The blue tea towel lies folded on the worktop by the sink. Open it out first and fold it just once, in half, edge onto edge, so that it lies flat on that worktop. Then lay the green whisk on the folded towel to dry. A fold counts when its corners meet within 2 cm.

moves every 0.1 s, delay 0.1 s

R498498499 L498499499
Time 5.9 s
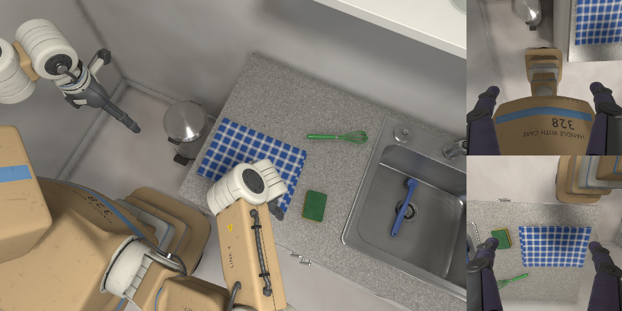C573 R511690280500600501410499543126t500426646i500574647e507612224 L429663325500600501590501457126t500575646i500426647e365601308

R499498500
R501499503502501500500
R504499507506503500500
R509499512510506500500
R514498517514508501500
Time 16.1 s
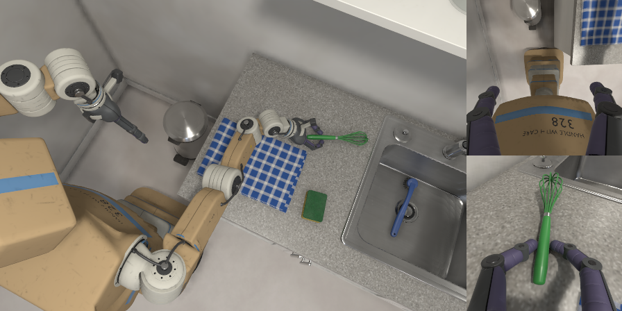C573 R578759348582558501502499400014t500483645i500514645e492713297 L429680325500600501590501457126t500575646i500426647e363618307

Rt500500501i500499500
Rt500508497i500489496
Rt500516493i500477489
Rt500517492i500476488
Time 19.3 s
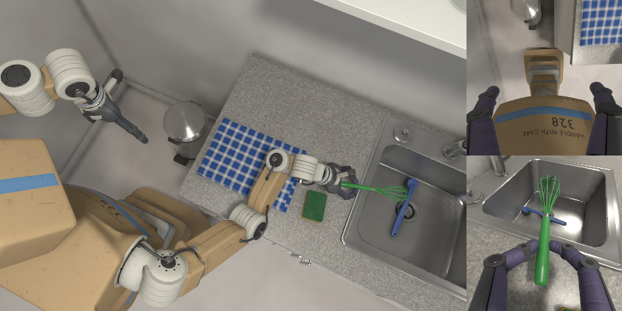C573 R600743296581558487484500401011t500485645i500512645e512728267 L429680325500600501590501457126t500575646i500426647e363618307

R522498453500504500500
R522498453500504499500
R521498453500505499500
R520499453500505500500
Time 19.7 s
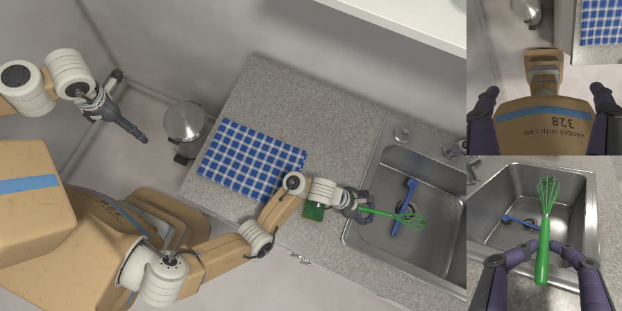C573 R610744277580558482478500402011t500485645i500512645e515730257 L429680325500600501590501457126t500575646i500426647e363618307

R519499453500505500500
R517502453500505499500
R516504452500506499500
R515508454500506499500
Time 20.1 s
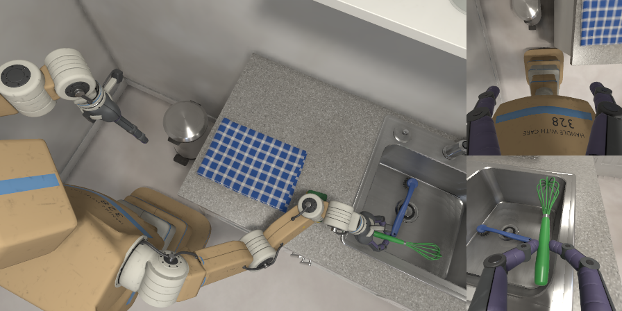C573 R617745259578558477472500404011t500485645i500512645e516730252 L429680325500600501590501457126t500575646i500426647e363618307

R515510454500506500500e504497487
R515512454500506500500
R514512454500506499500
R510511463500505499500
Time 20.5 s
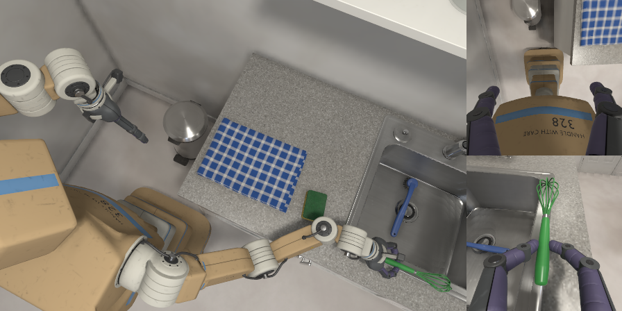C573 R624750240576558470463500407011t500485645i500512645e517729247 L429680325500600501590501457126t500575646i500426647e363618308

R506506473500504500500
R502502486
hold
R498498499499500499500
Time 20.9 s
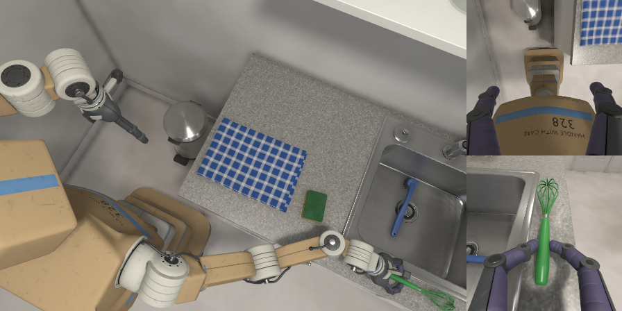C573 R627753230574558467459500409011t500485645i500512645e519728244 L429680325500600501590501457126t500575646i500426647e363618308

hold
hold
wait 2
R498498501
hold
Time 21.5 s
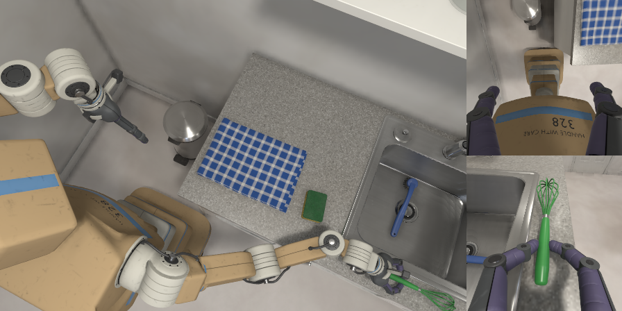C573 R627753230575557466459500409011t500485645i500512645e519728244 L429680325500600501590501457126t500575646i500426647e363618308

hold
hold
R498504500
R498510500
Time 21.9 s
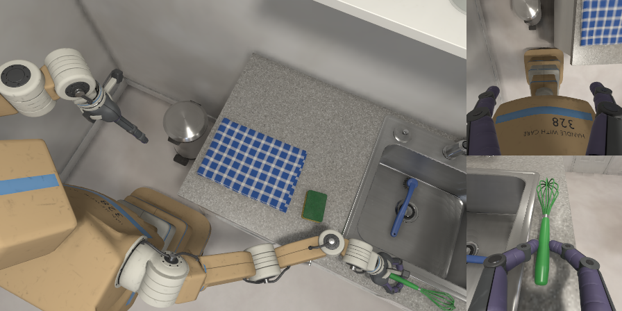C573 R627754230575557466459500409011t500485645i500512645e519728244 L429680325500600501590501457126t500575646i500426647e363618308

R498509500
hold
hold
hold
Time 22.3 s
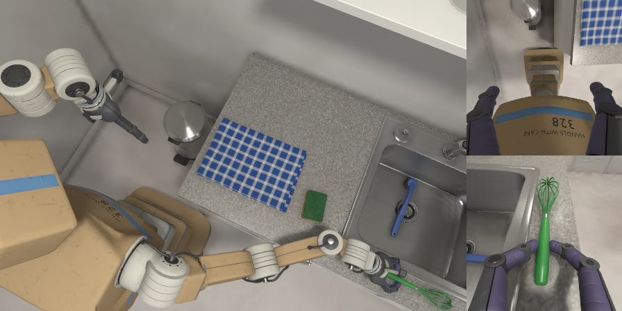C573 R627757231575557466459500409011t500485645i500512645e518729245 L429680325500600501590501457126t500575646i500426647e363618308

R498499499
R498501499
R498502499
R498502499
R498501499
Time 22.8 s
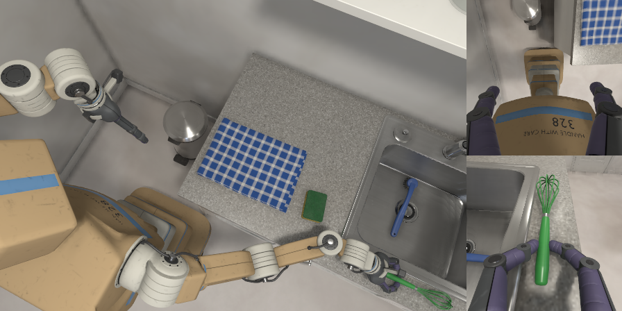C573 R627758231575557466459500409011t500485645i500512645e518729245 L429680325500600501590501457126t500575646i500426647e363618308

R499500499
R499499499
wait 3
Rt500512495i500481491
Rt500504499i500493498
Rt500499500i500501500
Rt500497500i500503500
